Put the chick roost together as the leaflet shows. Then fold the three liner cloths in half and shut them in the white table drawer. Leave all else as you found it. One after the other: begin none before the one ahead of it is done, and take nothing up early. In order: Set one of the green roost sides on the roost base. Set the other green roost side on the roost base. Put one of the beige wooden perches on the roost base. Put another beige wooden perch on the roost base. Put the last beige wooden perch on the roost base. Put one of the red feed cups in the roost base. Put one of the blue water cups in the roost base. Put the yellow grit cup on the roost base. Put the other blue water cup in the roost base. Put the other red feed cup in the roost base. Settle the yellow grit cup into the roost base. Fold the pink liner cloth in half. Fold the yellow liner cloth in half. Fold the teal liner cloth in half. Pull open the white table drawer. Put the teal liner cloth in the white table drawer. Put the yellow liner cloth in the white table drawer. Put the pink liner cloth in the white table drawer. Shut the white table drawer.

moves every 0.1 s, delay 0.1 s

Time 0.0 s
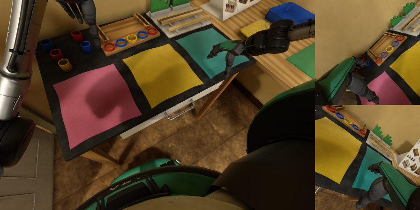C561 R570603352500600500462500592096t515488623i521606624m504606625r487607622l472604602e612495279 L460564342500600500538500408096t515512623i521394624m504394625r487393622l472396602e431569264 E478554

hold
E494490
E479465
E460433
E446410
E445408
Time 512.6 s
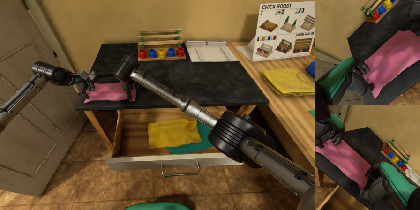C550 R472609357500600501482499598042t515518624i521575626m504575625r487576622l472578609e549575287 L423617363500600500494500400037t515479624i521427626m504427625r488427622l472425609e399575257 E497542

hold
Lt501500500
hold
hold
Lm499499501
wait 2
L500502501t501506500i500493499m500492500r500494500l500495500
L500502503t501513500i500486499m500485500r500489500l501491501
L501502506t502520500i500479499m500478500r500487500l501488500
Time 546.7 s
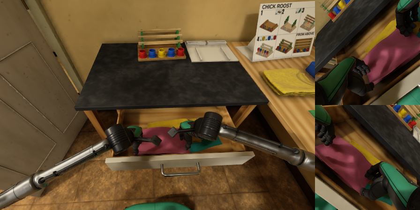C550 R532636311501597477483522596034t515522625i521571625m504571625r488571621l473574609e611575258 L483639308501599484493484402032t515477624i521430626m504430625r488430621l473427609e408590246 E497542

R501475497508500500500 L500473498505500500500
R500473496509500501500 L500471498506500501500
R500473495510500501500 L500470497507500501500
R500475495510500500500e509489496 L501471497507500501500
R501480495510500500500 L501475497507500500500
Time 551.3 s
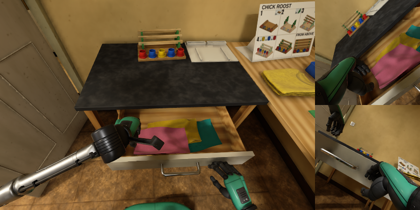C550 R557647285467569564489429570033t515522624i521571625m504570625r488571621l473574609e625563230 L483618307501600503493503400032t515477624i521430626m504430625r488430621l473427609e405588246 E497542

R499503513r499501501
R499502515m500502500
R499500517
R499499521e499501509
R499499524
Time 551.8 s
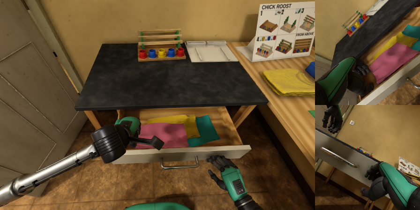C550 R557648292467569565489429570033t515523624i521571625m504570625r487571622l473574609e624565231 L483618307501600503493503400032t515477624i521430626m504430625r488430621l473427609e405588246 E497542

R499499528m499503501
R498499531r500502500
R498499532
R499499533
R498499533
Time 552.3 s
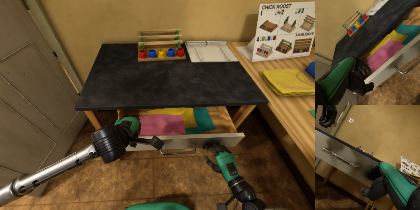C550 R556648306467569564489429570033t515523624i521571625m504570625r487571622l473574609e623567235 L483618307500600503493503400032t515477624i521430626m504430625r488430621l473427609e405588246 E497542

R498499533
R498500533
R498500533m500503501
R499500531m500504501
R499500530r500501500
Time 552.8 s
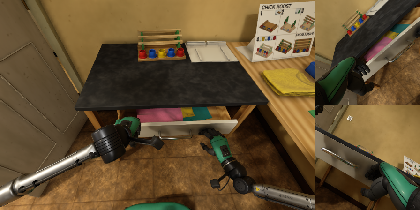C550 R555648322467569565489429570033t515523624i521571625m503571625r487572622l473574609e620571239 L483618307500600503493503400032t515477624i521430626m504430625r488430621l473427609e405588246 E497542

R499499527m501503500
R499499525
R499499522
R499499520
R499499517
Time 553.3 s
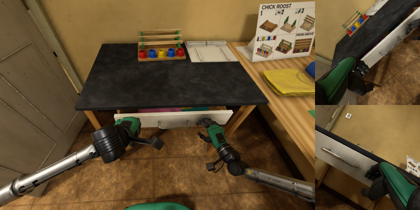C550 R555648335467569565489429570033t515523624i521571625m505571625r488572622l473574609e617575244 L483618307500600503493503400032t515477624i521430626m504430625r488430621l473427609e405588246 E497542

R499500515
R499500512m499503501
R499500508
R500500504
hold
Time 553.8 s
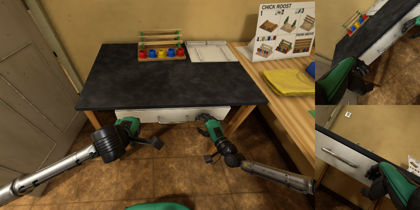C550 R554648341467569565489429570034t515523624i521571625m504572625r487572622l473574609e615576246 L483618307501600503493503400032t515477624i521430626m504430625r488430621l473427609e405588246 E497542

Rr500499500
L500500500
R500500501
R500500502
R500501504m500502501
R500501505
R500500505499499499500
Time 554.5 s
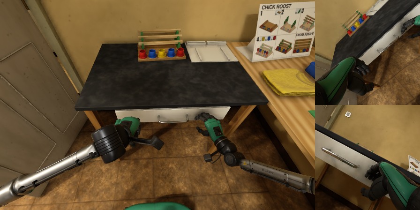C550 R554648342467569565489429570034t515523624i521571625m504572626r487571622l473574609e614577247 L483618307501600503493503400032t515477624i521430626m504430625r488430621l473427609e405588246 E497542

R500500505
R500500505m499501500
R499501505
R499501505
R500501505
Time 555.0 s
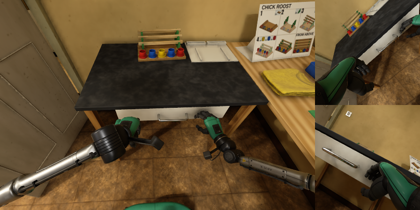C550 R554648345467569564488430570033t515523624i521571625m504571626r487571622l473574609e614577248 L483618307501600503493503400032t515477624i521430626m504430625r488430621l473427609e405588246 E497542

R500501505
R500501506
R500501506m500501500
R500500500500500500500
Rm500503500
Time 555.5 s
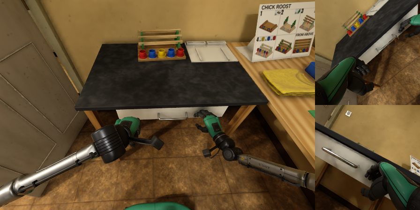C550 R554648347467569564488429570032t515523624i521571625m504569625r488570621l473574609e613578249 L483618307501600503493503400032t515477624i521430626m504430625r488430621l473427609e405588246 E497542

R500501500m500503500r500501500
hold
Rm500503501r500501500
hold
Rt500498500i500502500m500505501r500503500l500502500 Lt500501500i500499500m500499500r500499500l500499500
R501500495499500500500t500493500i500507500m501511501r500508500l500507500 L498500500t500506500i500494500m500493500r500493500l500493500
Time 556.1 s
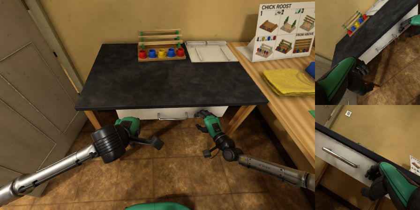C550 R554648346467569564488429570033t515523624i521571625m504571625r488571621l473574609e613578249 L483618307501600503493503400032t515477624i521430626m504430625r488430621l473427609e405588246 E497542

R501499488t500487500i500513500m501516501r500514500l500511500 L495500499t500512500i500488500m500488500r500488500l500488500
R501498478t500484500i500516500m501521499r500516500l500515499 L491500498t500516500i500484500m500485500r500486501l500484500
R501498470t500482500i500517500m500516499r500517500l500516497 L489500497t500518500i500483500m500483500r500484501l500487499
R502498466t500482500i500515500m499514499r500516500l500515495 L487499496t500518500i500485500m500482500r500482500l500488497
R501498464t501485499i500516499m499513500r500513500l500513494 L486499496t500517500i500486500m500482500r500481499l500489495
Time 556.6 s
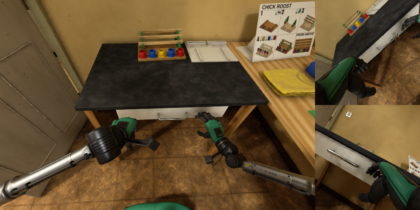C550 R554647338467570564488430570071t515505624i521589626m505593625r488590622l472592608e616575245 L480618306501600503493503400065t515493624i521412626m504413625r488413622l472410609e402586244 E497542

R501497464t500489498 L486500496t500513498i500490499m500487499r500489499l500489495
R502497465i500506499r500506500 L487500496i500493499m500493500r500493500
R502498469r500504500 L489500497i500496499r500497500l499495497
R501498474r500503500 L490500498t500501500i500497499
R501498480 L492500498
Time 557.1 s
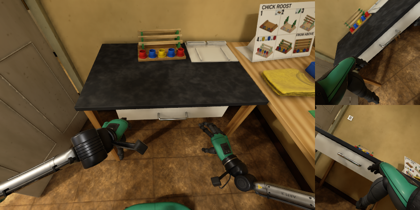C550 R556646320467570564488430570096t515488623i521605624m504606625r487606622l472604602e621569238 L473618304501600503493503400096t515512623i521395625m504394625r488394622l472396602e395582239 E497542

R501499486 L494500499
R500500491 L497500499
hold
hold
hold
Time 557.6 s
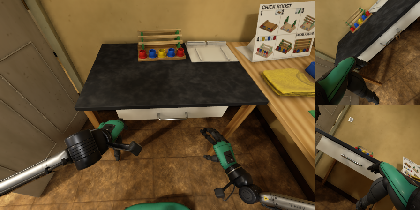C550 R556645314467570564488430570096t515488623i521605625m504606625r487607622l472605602e623567236 L471618303501600503493503400096t515512623i521397625m504394626r488394622l472396602e393580238 E497542

hold
hold
hold
hold
hold
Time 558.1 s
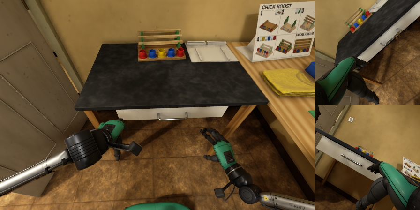C550 R556645314467570564488430570096t515488623i521605625m504606625r487607622l472605602e623567236 L471618303501600503493503400096t515512623i521397625m504394626r488394622l472396602e393580238 E497542

hold
hold
hold
hold
hold
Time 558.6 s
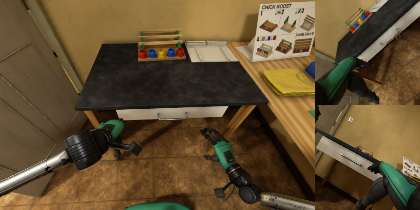C550 R556645314467570564488430570096t515488623i521605625m504606625r487607622l472605602e623567236 L471618303501600503493503400096t515512623i521397625m504394626r488394622l472396602e393580238 E497542

done
